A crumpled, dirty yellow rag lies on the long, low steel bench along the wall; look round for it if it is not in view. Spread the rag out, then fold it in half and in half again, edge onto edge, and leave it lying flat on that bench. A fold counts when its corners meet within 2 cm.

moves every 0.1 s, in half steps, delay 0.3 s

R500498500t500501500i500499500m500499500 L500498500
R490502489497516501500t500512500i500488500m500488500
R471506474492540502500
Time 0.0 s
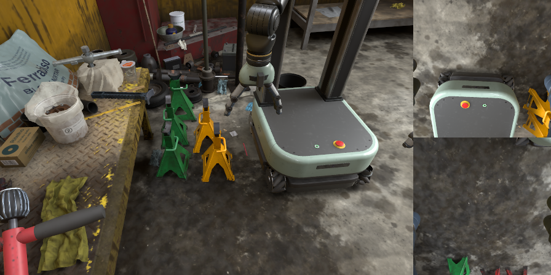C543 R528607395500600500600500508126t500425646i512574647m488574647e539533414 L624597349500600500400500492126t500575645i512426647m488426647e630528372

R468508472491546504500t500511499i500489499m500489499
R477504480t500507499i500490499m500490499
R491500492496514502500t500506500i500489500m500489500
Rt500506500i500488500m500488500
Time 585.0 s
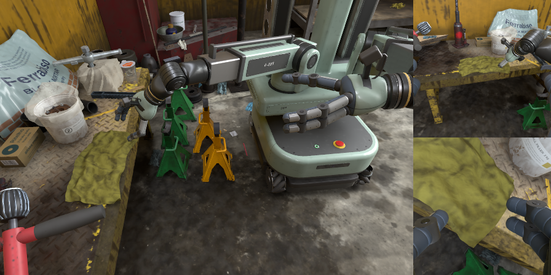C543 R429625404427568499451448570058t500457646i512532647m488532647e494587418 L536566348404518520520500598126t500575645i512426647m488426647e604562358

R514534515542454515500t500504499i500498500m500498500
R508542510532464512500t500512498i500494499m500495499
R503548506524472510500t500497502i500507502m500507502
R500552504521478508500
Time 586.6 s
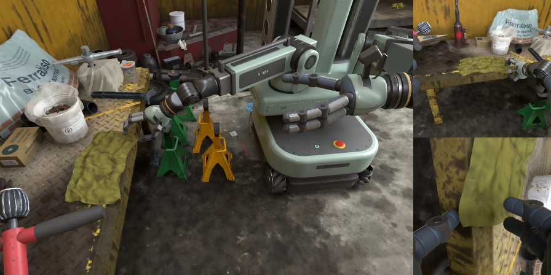C543 R428642411418555484446416494044t500469646i512530647m488530647e501607433 L536566348404518520520500598126t500575645i512426647m488426647e604562358

R502486501
R502482501t500505500i500495500m500495500
R503482499t500505500i500495500m500495500
R504482500t500505500i500495500m500495500
R504482500t500505500i500495500m500495500
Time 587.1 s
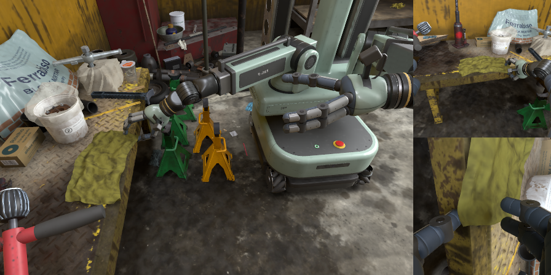C543 R428641411418555484445416494036t500473646i512526647m488526647e501607433 L536566348404518520520500598126t500575645i512426647m488426647e604562358

R504484500t500505500i500495500m500495500
R504488500t500505500i500495500m500495500
Rt500505500i500495500m500495500
Rt500505500i500495500m500495500
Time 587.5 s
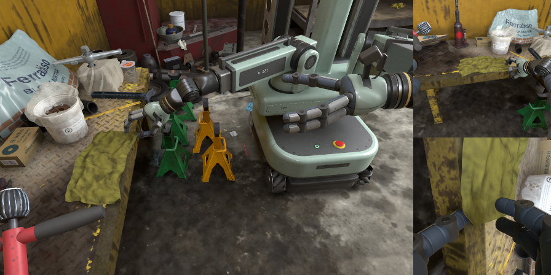C543 R429638411418555484446416494025t500479646i512521647m488521647e501605433 L536566348404518520520500598126t500575645i512426647m488426647e604562358

R500498500t500505500i500495500m500495500
Rt500505500i500495500m500495500
R500502500t500505500i500495500m500495500
R500504500t500505500i500495500m500495500
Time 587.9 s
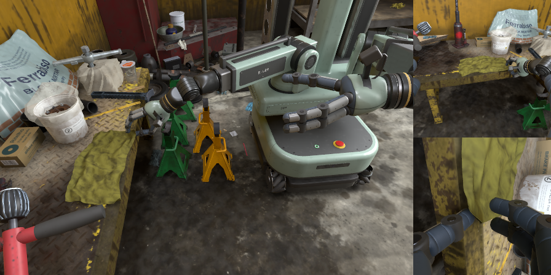C543 R429638412418555484445416494014t500484646i512515647m488515647e502604433 L536566348404518520520500598126t500575645i512426647m488426647e604562358

R502504501t500505500i500495500m500495500
R504504500t500505500i500495500m500495500
Rt500505500i500495500m500494500
Rt500505500i500495500m500494500
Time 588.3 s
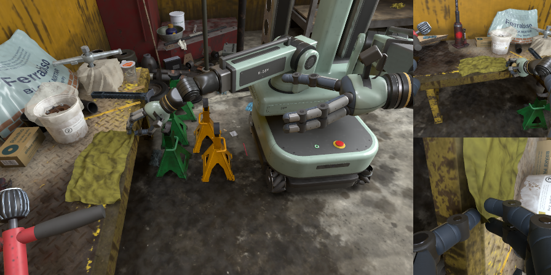C543 R429638411418555484446416494002t500490646i512509647m488510647e501604433 L536566348404518520520500598126t500575645i512426647m488426647e604562358

Rt500506500i500494500m500494500
Rt500504498i500496498m500496498
Rt500510495i500492496m500492496
Rt500514493i500488495m500488495
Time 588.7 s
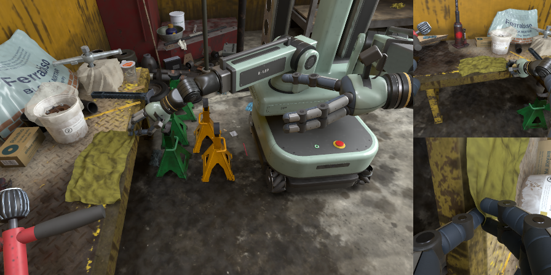C543 R430639412418555484446416494000t500493647i512506648m488506648e502605433 L536566348404518520520500598126t500575645i512426647m488426647e604562358

Rt500515493i500488495m500488495
hold
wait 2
Ri500488495
hold
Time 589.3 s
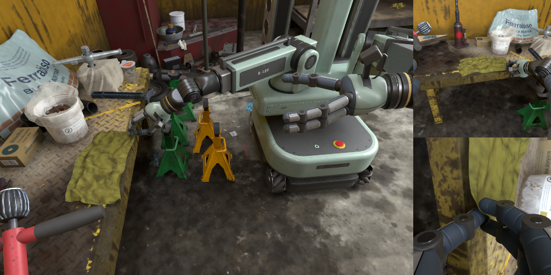C543 R430639412418555484445416494000t500495646i512505648m488504648e502605433 L536566348404518520520500598126t500575645i512426647m488426647e604562358

R500496500502500501500t500515493m500488495
R498486496505498503500t500516492i500487494m500487494
R494472490513494505500
R491452476526486511500
R487436462542476515500
R486430448561466519500
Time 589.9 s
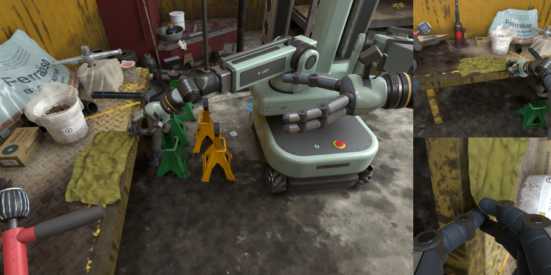C543 R429638411417554485446416492000t500495646i512505648m488503647e502604433 L536566348404518520520500598126t500575645i512426647m488426647e604562358

R485430438576460521500
R490438427586454523500
R491448421593452524500i500487494
R495462414598452523500
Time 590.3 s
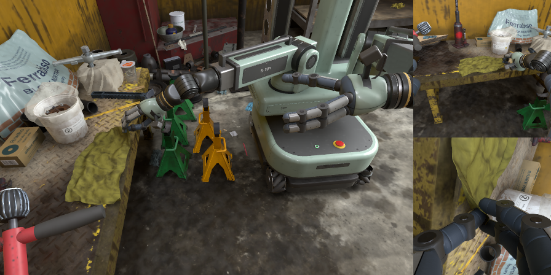C543 R427628405415551486457418463000t500495646i512505648m488503647e500599428 L536566348404518520520500598126t500575645i512426647m488426647e604562358

R498472408601450522500
R502480406601450522500
R504488405601450522500
R510498404597452520500
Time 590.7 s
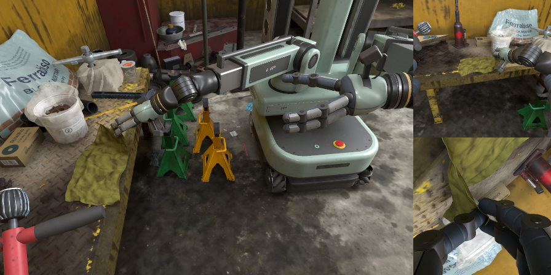C543 R425621392412547489483447417000t500495646i512505648m488503647e499594416 L536566348404518520520500598126t500575645i512426647m488426647e604562358

R512506405595456516500
R515514407590458513500
R518520411587460514500
R519530416579462511500
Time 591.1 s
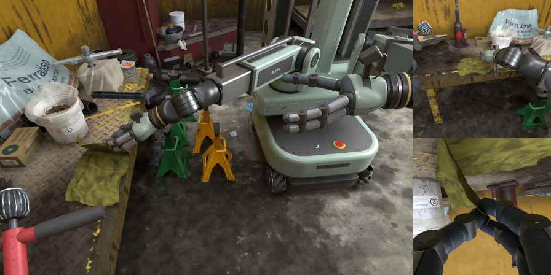C543 R426619376410542489513502401000t500496646i512505648m488503647e499595401 L536566348404518520520500598126t500575645i512426647m488426647e604562358

R520538426571466509500
R517542438559472507500
R518540450547478507500
R512528468530486504500
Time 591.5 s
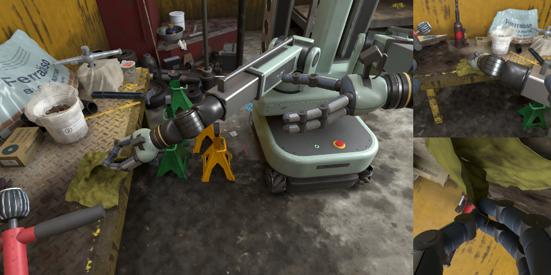C543 R429623361409541489532549419000t500496646i512505648m488503647e500598388 L536566348404518520520500598126t500575645i512426647m488426647e604562358

hold
hold
R503498499
hold
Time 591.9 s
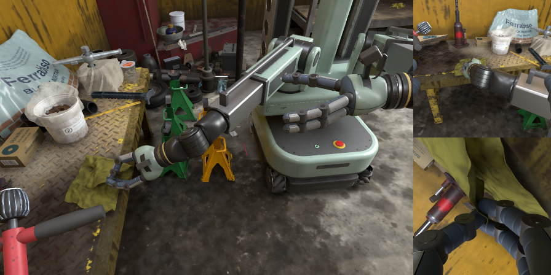C543 R431630353409541489538569438000t500496646i512505648m488503647e502604380 L536566348404518520520500598126t500575645i512426647m488426647e604562358

hold
hold
hold
R500496500502500501500
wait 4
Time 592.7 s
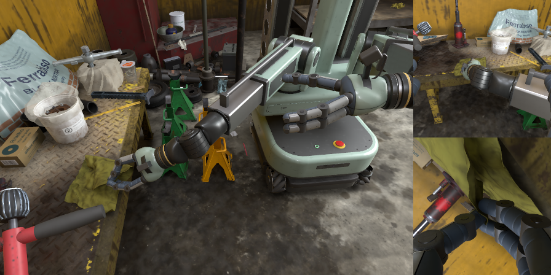C543 R431630353409541489539569439000t500496646i512505648m488503647e502604379 L536566348404518520520500598126t500575645i512426647m488426647e604562358

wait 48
R502494501497502501500
R501480503487508499500
R498462503476516498500
R498448503467522497500
R498444503464524498500
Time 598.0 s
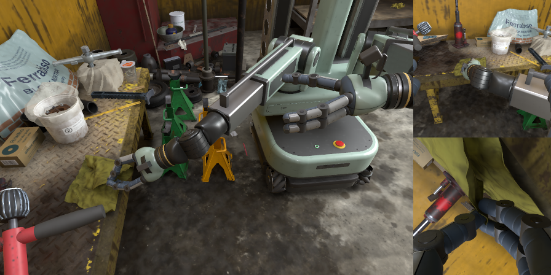C543 R431630353409541490538569439000t500496646i512505648m488503647e502604379 L536566348404518520520500598126t500575645i512426647m488426647e604562358

R500448504469522498500
R500456504473520498500
R499470502
R500482500491506499500
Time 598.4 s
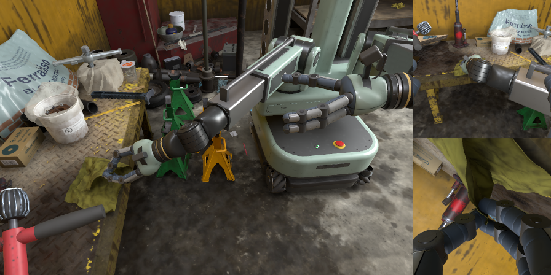C543 R431622353409541493531556423000t500496646i512505648m488503647e502599378 L536566348404518520520500598126t500575645i512426647m488426647e604562358

hold
hold
hold
hold
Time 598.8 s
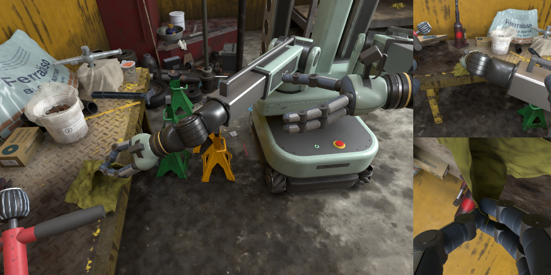C543 R431618354409541496526549416000t500496646i512505648m488503647e502594376 L536566348404518520520500598126t500575645i512426647m488426647e604562358

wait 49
R501500498502500501500
R502504492504500500500
R504514481512500500500
R506524471521500500500
R504532465525498501500
R502534464528498500500
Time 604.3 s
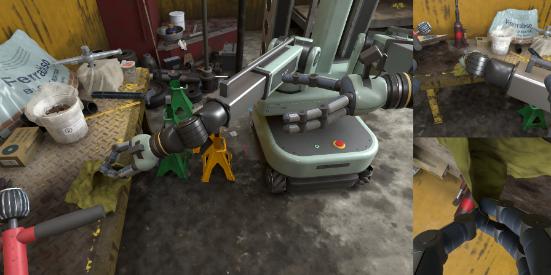C543 R431618353409541496526550417000t500496646i512505648m488503647e502594376 L536566348404518520520500598126t500575645i512426647m488426647e604562358

R502536464528498500500
R502538464528498500500
R502538469526498499500
R501536470524498498500
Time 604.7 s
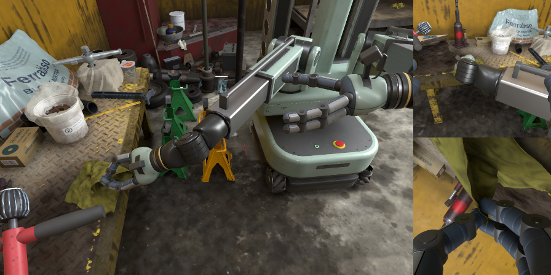C543 R431624348409541501526561425000t500496646i512505648m488503647e502598369 L536566348404518520520500598126t500575645i512426647m488426647e604562358

R503532474520498498500
R503526479514498499500
R503516488510500499500
hold
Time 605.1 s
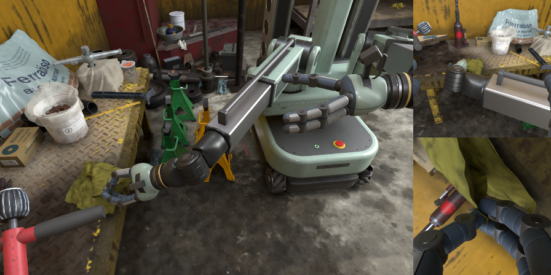C543 R431630342409541506528571436000t500496646i512505648m488503647e501604360 L536566348404518520520500598126t500575645i512426647m488426647e604562358

hold
hold
hold
hold
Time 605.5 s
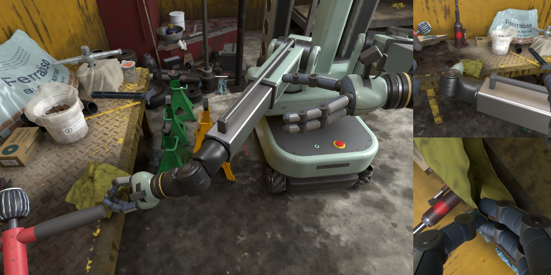C543 R432633340409541509528575440000t500496646i512505648m488503647e501607356 L536566348404518520520500598126t500575645i512426647m488426647e604562358

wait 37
R499480513489502510500
R499462525480502518500
R499450534475504523500
R497448533474504524500
R494446534474504524500
R491446534473502526500
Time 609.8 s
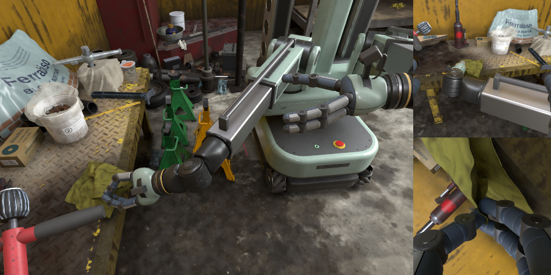C543 R431630343407536507523572435000t500496646i512505648m488503647e502607358 L536566348404518520520500598126t500575645i512426647m488426647e604562358

R488448532471502525500
R484454528471500525500
R476466521479498520500
R470476512488496516500
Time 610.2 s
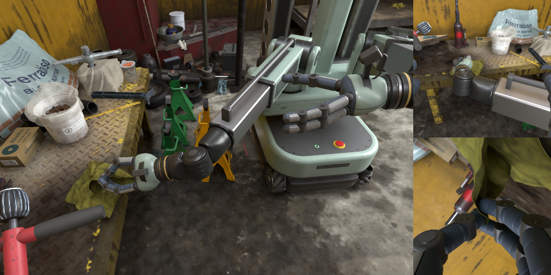C543 R430621348403524504512564424000t500496646i512505648m488503647e503606366 L536566348404518520520500598126t500575645i512426647m488426647e604562358

R466486506496494511500
R467492501
R477496500500496504500
hold
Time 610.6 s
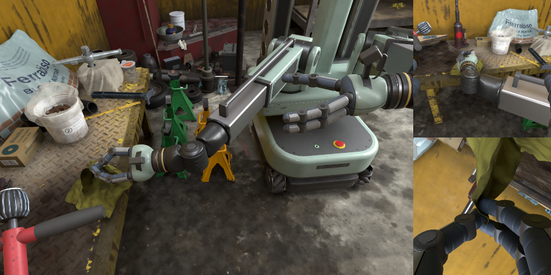C543 R426616351401513501507556417000t500496646i512505648m488503647e502606371 L536566348404518520520500598126t500575645i512426647m488426647e604562358

hold
R500496500
hold
hold
